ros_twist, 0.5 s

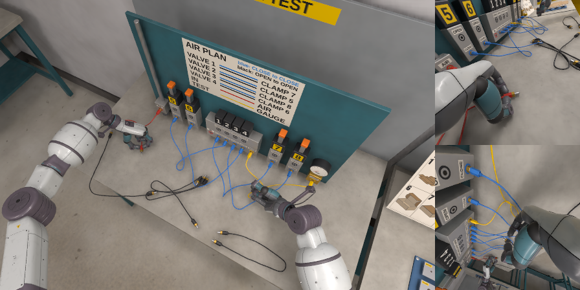R 832 9 937, 19 98 -4, 0 -4 -100, 8, tips 24 38 133, 26 79 136, 9 54 93. L 799 551 801, -22 -22 -95, -68 73 -2, 0, tips 24 -42 133, 27 -70 135, 9 -54 83. Base. Camera 469 -84 1949, 40 25 -88, 49 -87 -3

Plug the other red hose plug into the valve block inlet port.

right_twist: {linear: {x: 0.000, y: 0.000, z: 0.000}, angular: {x: 0.00, y: 0.00, z: 0.00}}
right_gripper: {position: 0.009}
right_thumb: {thumb_x: 0.000, thumb_y: 0.000, thumb_z: 0.000}
right_index: {index_x: 0.000, index_y: 0.000, index_z: 0.000}
right_middle: {middle_x: 0.000, middle_y: 0.000, middle_z: 0.000}
left_twist: {linear: {x: -0.001, y: -0.001, z: 0.039}, angular: {x: 0.00, y: 0.00, z: 0.00}}
left_gripper: {position: 0.000}
left_thumb: {thumb_x: 0.000, thumb_y: -0.002, thumb_z: 0.001}
left_index: {index_x: 0.000, index_y: 0.000, index_z: 0.000}
left_middle: {middle_x: 0.000, middle_y: -0.002, middle_z: 0.000}
cmd_vel: {linear: {x: 0.000, y: 0.000}, angular: {z: 0.000}}
